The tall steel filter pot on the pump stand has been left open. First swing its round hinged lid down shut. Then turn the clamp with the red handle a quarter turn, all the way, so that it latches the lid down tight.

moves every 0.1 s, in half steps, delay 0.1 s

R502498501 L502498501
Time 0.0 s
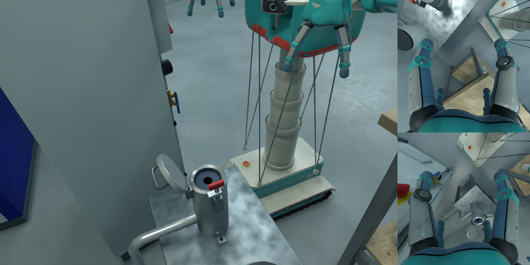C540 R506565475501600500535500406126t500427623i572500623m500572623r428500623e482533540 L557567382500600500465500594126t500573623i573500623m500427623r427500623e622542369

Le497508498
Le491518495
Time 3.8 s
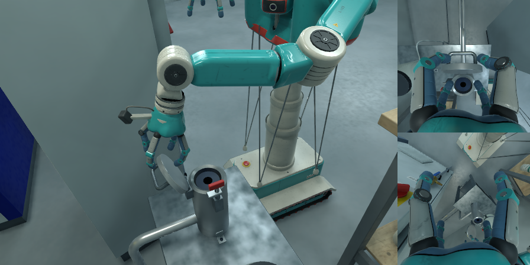C540 R505565475501600500535500406126t500427623i572500623m500572623r428500623e482533540 L468608361471595489413479543066t500540623i539500623m500461623r461500623e554567381

L491526488
L499536495499498502500
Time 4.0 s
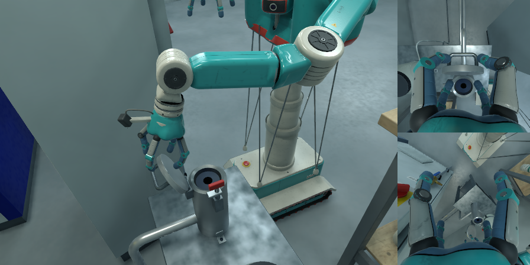C540 R506565475501600500535500406126t500427623i572500623m500572623r428500623e482533540 L467610360472595489412479543066t500540623i539500623m500461623r461500623e553567382

L511538502
L519532504500500500500
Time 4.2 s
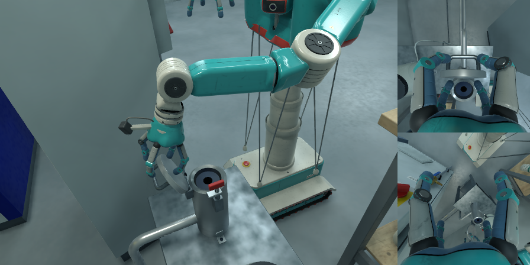C540 R505565475501600500535500406126t500427623i572500623m500572623r428500623e482533540 L467615360471595489412478542066t500540623i539500623m500461623r461500623e553568383

L518522506t500496500i496500500m500504500r504500500
L517504507501500503500t500489500i489500500m500511500r511500500
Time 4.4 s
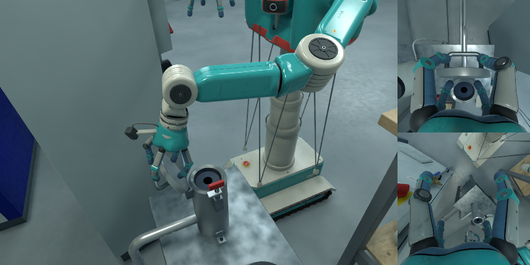C540 R506565475501600500535500406126t500427623i572500623m500572623r428500623e482533540 L469618360471595489412478542066t500540623i539500623m500461623r461500623e555571382

L520486509499500506500t500490498i486500497m500514497r514500497
L532480512498500508500t500479492i470500488m500530488r530500488
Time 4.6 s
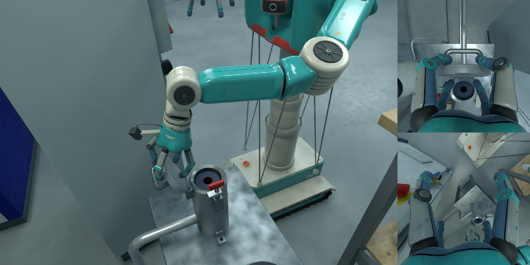C540 R505565475501600500535500406126t500427623i572500623m500572623r428500623e482533540 L471618361470595489412477542056t500535624i534500623m500466623r466500623e557572381

L546478516496500511500t500469484i460500475m500539475r539500475e564518470
L550478518496500511500t500473485i465500476m500534476r534500476e570514472
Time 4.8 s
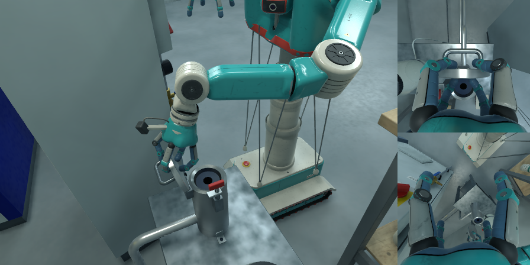C540 R505565475501600500535500406126t500427623i572500623m500572623r428500623e482533540 L473617362468594488413475542039t500529621i524500620m500476620r476500620e563573378

L545478518496500514500t500485493i474500484m500521488r521500488
L545484518492500521500t500493497i483500491m500510496r510500496
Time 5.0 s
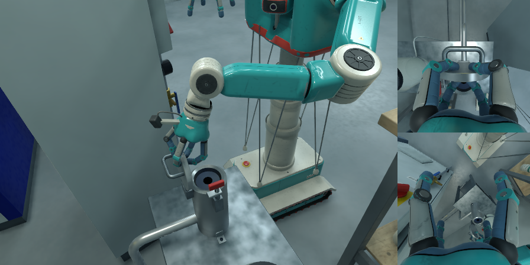C540 R506565475501600500535500406126t500427623i572500623m500572623r428500623e482533540 L480616364464592486414473543022t500521618i520500619m500485616r485500616e570575375

L551490521491500527500t500499500i491500496m500501501r501500501
L556502524490500529500t500504501i498500499m500495502r494500502
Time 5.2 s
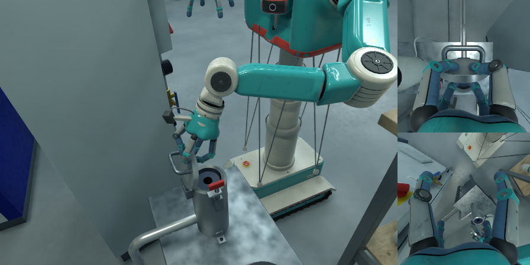C540 R505565475501600500535500406126t500427623i572500623m500572623r428500623e482533540 L485616366457589483416467544022t500520618i519500619m500486617r486500617e578576372

L557520525490500529500t500508503i504500501m500492503r492500503
L550540522491500527500t500510503i508500502m500490503r490500503
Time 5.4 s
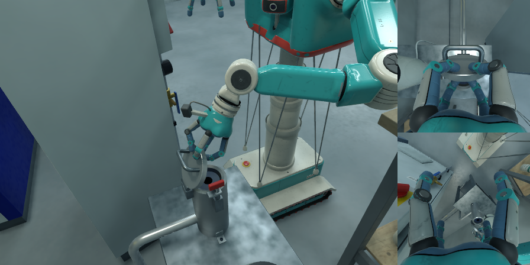C540 R506565475501600500535500406126t500427623i572500623m500572623r428500623e482533540 L489616367449584480419462545024t500521619i518500619m500484618r484500618e588577370

L539548516491500523500t500505504i511500505m500488505r488500505
L530544513492500521500t500502502i508500503m500490504r490500504
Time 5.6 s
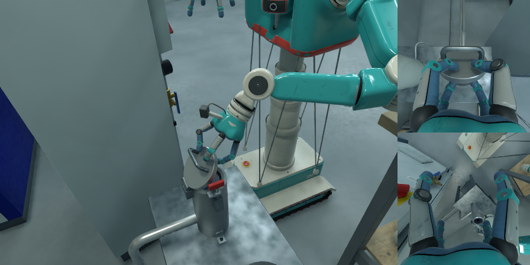C540 R506565475501600500535500406126t500427623i572500623m500572623r428500623e482533540 L496622370439576477425454547039t500528621i523500620m500476621r476500621e598580370

L523538512493500519500i504500502m500493503r493500503
L518532508495502513500
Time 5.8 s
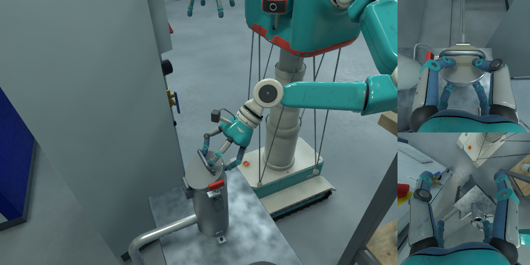C540 R505565475501600500535500406126t500427623i572500623m500572623r428500623e482533540 L498626371435572475427451548046t500529623i528500623m500470623r470500623e604584371

L513526505497502510500
L513518505498500508500m500502500r502500500
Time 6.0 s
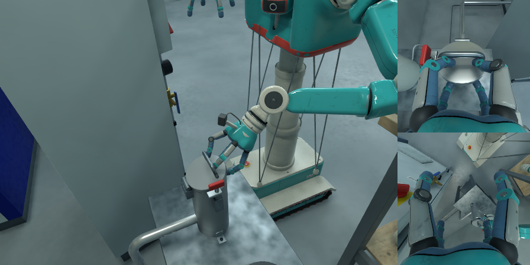C540 R506565475501600500535500406126t500427623i572500623m500572623r428500623e482533540 L500630372431567474430448549050t500529623i529500623m500466625r466500625e608587373

L513512505m500503499r503500499
L510510506499500502500m500504499r505500499
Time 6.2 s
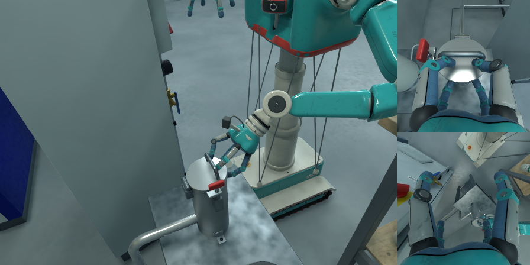C540 R505565475501600500535500406126t500427623i572500623m500572623r428500623e482533540 L501634372429565473432446550050t500529623i529500623m500466625r466500625e610590374

L510506506m500506498r506500498
L515504506m500507498
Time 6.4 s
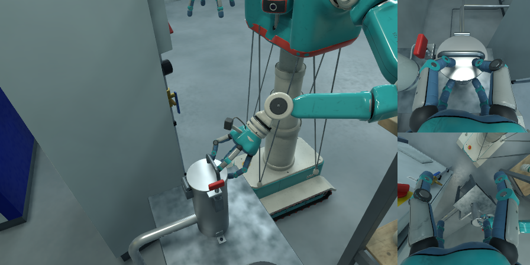C540 R505565475501600500535500406126t500427623i572500623m500572623r428500623e482533540 L502635372428564473432446550050t500529623i529500623m500465625r467500624e611591375

L517502507m500507498
L511500504m500503499
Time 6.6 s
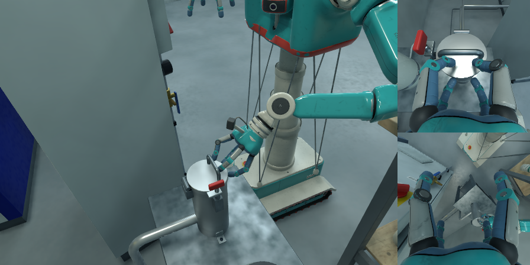C540 R506565475501600500535500406126t500427623i572500623m500572623r428500623e482533540 L503635373428564473433445550046t500529623i529500623m500470624r471500623e613591375

Lm500501500
Lm500499500
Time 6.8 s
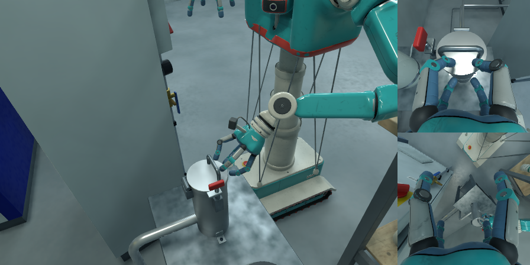C540 R506565475501600500535500406126t500427623i572500623m500572623r428500623e482533540 L505636374428564473433446550043t500529623i529500623m500472623r472500623e614591376

hold
L503496499t500496500i496500500m500503500r504500500
